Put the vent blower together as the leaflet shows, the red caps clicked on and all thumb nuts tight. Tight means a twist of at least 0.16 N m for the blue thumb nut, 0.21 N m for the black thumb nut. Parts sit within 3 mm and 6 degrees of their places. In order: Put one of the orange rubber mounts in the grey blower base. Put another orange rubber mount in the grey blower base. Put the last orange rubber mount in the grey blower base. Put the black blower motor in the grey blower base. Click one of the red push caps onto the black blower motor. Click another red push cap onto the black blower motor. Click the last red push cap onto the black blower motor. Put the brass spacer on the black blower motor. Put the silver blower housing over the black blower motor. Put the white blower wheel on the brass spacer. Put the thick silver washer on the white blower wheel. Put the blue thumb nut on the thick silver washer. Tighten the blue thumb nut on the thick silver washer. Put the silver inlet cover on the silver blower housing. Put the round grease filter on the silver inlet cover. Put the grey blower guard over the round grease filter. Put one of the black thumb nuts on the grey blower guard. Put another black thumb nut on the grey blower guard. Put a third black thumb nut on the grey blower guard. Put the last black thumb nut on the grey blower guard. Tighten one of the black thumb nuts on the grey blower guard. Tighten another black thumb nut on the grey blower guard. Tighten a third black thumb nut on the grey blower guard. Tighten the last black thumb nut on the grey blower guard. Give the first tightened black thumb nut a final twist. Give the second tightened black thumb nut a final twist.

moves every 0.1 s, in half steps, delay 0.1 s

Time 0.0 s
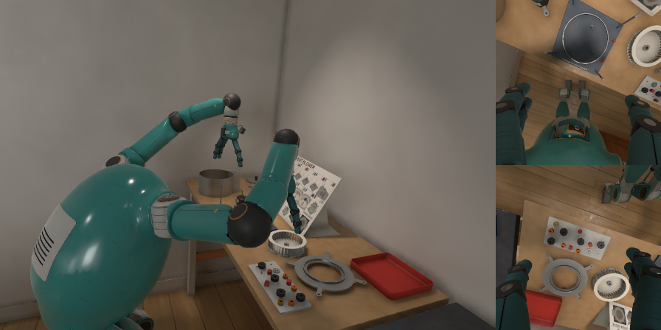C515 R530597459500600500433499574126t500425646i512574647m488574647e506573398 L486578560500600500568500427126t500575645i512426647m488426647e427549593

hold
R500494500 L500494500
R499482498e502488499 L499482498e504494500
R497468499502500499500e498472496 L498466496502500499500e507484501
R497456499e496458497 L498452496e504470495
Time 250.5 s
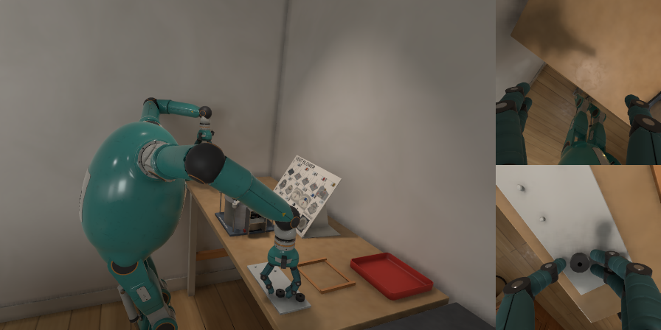C515 R534650446500600499600499491033t500474646i512524646m488524647e479548421 L449601662501600501585500447126t500575646i512426647m488426647e375541674

Rt500505500i500496501m500495500
Rt500506500i500496501m500494500
Rt500506500i500495500m500494500
Rt500506500i500494500m500494500
Rt500506500i500494500m500494500
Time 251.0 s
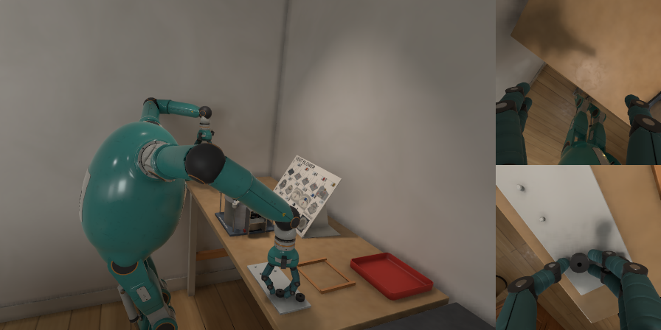C515 R534650446500600499600500490023t500480646i512520647m488519647e479548421 L449601662501600501585500447126t500575646i512426647m488426647e375541674

Rt500500499i500494499m500499499
Rt500505498i500497498m500496498
Rt500512496i500493497m500491497
Rt500516494i500491496m500489496
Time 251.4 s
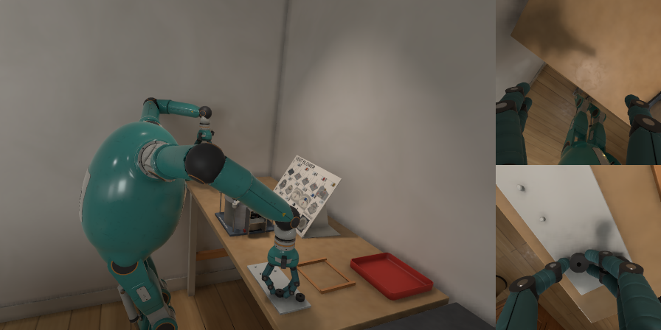C515 R534650446500600499600500491020t500480646i512517647m488518647e479548421 L449601662501600501585500447126t500575646i512426647m488426647e375541674

Rt500513495i500492497m500491497
hold
Rt500511496m500490497
hold
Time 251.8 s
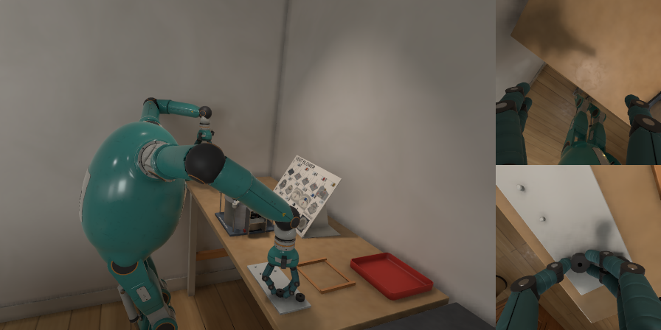C515 R534650446500600499600500491018t500482646i512517647m488518647e479548421 L449601662501600501585500447126t500575646i512426647m488426647e375541674

hold
R499482503
R501462511500496500500
R504452534500488500500
R504452561500482500500
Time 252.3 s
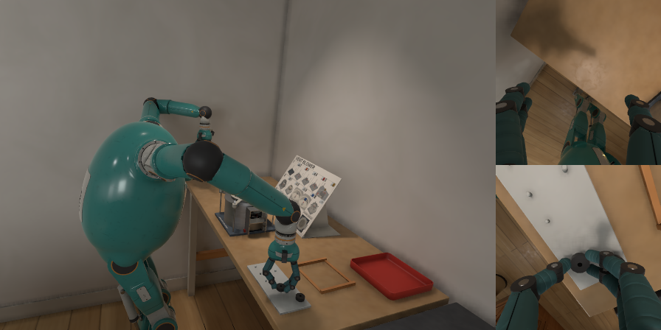C515 R535643450500600499600500495018t500482646i512517647m488518647e477546421 L449601662501600501585500447126t500575646i512426647m488426647e375541674

R506450587500476500500
R507446605500472500500
R507448614500472500500
R508452615500472500500
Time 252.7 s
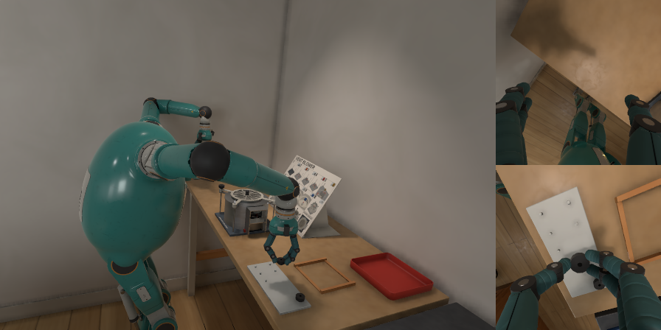C515 R536632471501600499599499514018t500482646i512517647m488518647e484548424 L449601662501600501585500447126t500575646i512426647m488426647e375541674

R509454617501472502500
R509456617499472503500e569514555
R509456619500474500500e570510565
R509458619500474500500e568512571
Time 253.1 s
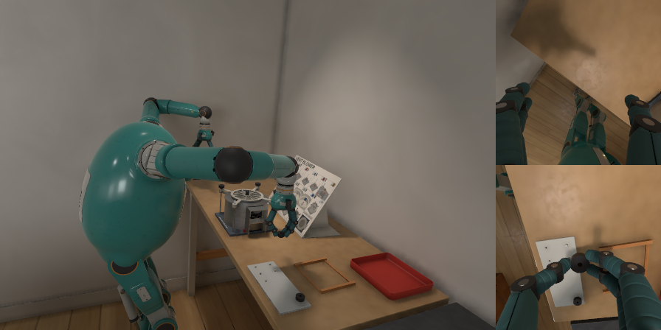C515 R538623494500600499595500532018t500482646i512517647m488518647e495551432 L449601662501600501585500447126t500575646i512426647m488426647e375541674

R509462617500472500500e564506580
R508464620500472500500e561506588
R510460621502472499500e554502596
R507470618500472500500e549506599
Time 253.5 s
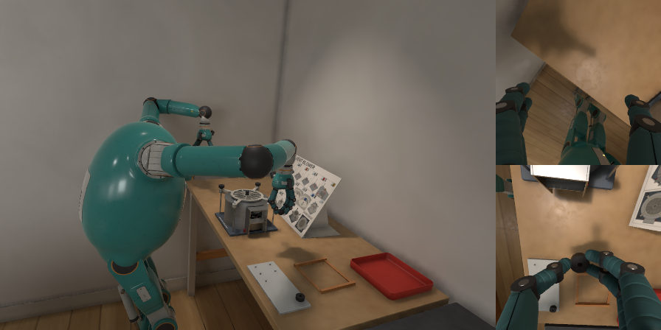C515 R540614521501600499586500551018t500482646i512517647m488518647e509552450 L449601662501600501585500447126t500575646i512426647m488426647e375541674

R509468617500472500500e540500603
R508478615500472500500e533500607
R508484599502474499500e520498591
R507494580501476497500
